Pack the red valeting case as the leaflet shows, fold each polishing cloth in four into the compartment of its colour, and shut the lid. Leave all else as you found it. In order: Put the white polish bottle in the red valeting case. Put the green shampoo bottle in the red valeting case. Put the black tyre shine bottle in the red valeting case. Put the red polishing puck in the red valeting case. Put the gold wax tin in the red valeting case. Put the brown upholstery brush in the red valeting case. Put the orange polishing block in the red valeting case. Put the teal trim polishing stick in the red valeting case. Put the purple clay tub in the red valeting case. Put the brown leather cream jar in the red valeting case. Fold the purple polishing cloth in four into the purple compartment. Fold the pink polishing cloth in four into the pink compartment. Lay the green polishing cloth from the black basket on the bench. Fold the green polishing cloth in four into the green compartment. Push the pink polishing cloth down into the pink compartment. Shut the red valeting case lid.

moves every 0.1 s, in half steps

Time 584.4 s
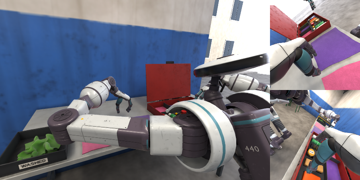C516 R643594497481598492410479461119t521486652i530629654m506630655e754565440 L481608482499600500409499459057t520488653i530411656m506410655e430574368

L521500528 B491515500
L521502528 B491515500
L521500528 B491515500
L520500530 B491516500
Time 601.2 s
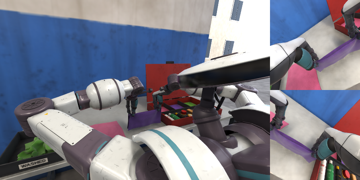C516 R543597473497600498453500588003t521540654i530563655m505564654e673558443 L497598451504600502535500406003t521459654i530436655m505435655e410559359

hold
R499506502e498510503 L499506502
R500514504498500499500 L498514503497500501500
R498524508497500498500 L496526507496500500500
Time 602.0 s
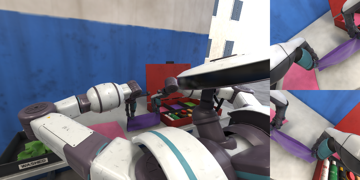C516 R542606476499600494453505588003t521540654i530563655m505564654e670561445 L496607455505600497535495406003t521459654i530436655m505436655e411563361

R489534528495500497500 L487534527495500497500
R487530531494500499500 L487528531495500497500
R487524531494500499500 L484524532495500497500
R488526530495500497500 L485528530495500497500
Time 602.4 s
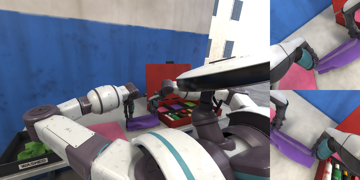C516 R539612483501599489453510588003t521540654i530563655m505564654e666565448 L493613462507599492535490407003t521459654i530436655m505436654e412567363

R488526530495500497500 L485528530495500497500
R487528531495500497500 L485528530494500499500
R486526533493500496500 L485526530492500498500e509506512
R486526533493500496500 L485526530493500496500e509506512
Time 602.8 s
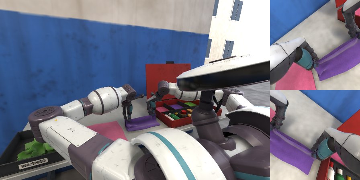C516 R536617489504599484453516587003t521540654i530562655m505564654e661567451 L490619468509599487534484407003t521459654i530436655m505436654e414570366

R486524533494500499500m501497499 L484524532493500496500e509508512
R486526533492500498500 L484526532493500496500e510512515
R485520535493500496500 L485520535495500497500
R486520533495500497500 L484520532495500497500m501505498
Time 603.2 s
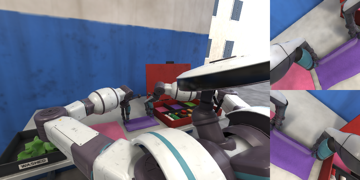C516 R533622495506598479454521586002t521540654i530562655m506563654e654568453 L487623474512598482534479408003t521459654i530436655m505436654e416572369

R487514531497500498500e473500510 L485514530495500497500
R490510526497500498500e477498508 L488512525497500498500
R492508523497500498500e480498507 L490508522497500498500
R495508518 L493506517
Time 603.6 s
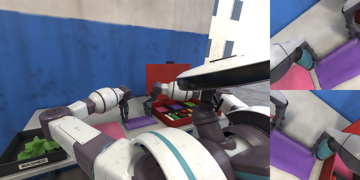C516 R531625501507597475454525585002t521540654i530562655m506563654e649568455 L484626480514597478533475409003t521460654i530436655m506437654e419573372

R495506513498500499500 L493506512497500501500
L496502507
R499500502
hold
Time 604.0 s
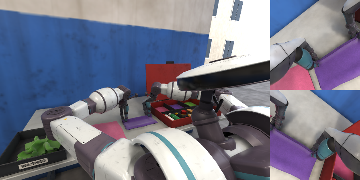C516 R530625502507596475454526585002t521540654i530562655m506563654e648569456 L484626481514596477534474409003t521460654i530436655m506437654e420573374

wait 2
Lt502481494m500504498
Rt501510497i500501500m500507501 Lt501491497i500501499m500494500
Rt500490499i500522502m499525502 Lt500511500i500479502m500476502
Rt500475500i500532501m500531501 Lt500524499i500465500m500471501
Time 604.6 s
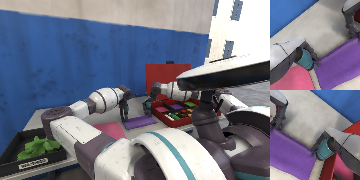C516 R530625502507597475454526585008t521540653i530567656m506571655e648569456 L484626481514597478534474409008t521459654i530432656m506429655e419573373

Rt500472500i500536498m500523500 Lt500528500i499467499m500470500
Rt500482499i500523497m500515499 Lt500519499i500481498
Rt500494499i500510498m500509499 Lt500507500i500492499
Ri500502500m500507500 Lt500501500
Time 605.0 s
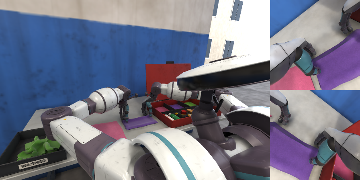C516 R530625503507597475454526585063t521515653i530600654m506597654e648569456 L483626481514596477534474409065t521485653i530401655m506400655e419573373

Li500499500
hold
R499500502
R498500503 L498500503
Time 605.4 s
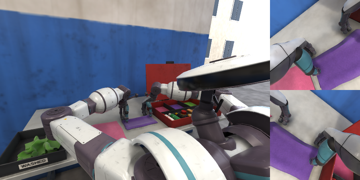C516 R530625503507597475454526585065t521515653i530601655m506601655e648569456 L483626481513596477534474409065t521485654i530399655m506400655e419573373

R498500503 L499500506
R499498506 L498498508
R498496508 L498496508
R496490507 L496490507
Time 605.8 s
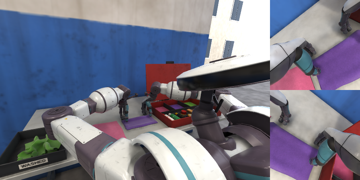C516 R530625504507597475454526585065t521515653i530601655m506601655e647569456 L483626483514596477534474409065t521485654i530399655m506400655e420573374

R497484505 L495484504
R497476501505500503500 L493470496508500502500
R498466496509500505500 L489458487513500505500
R495456488515500506500 L478446474518500508500e468472459
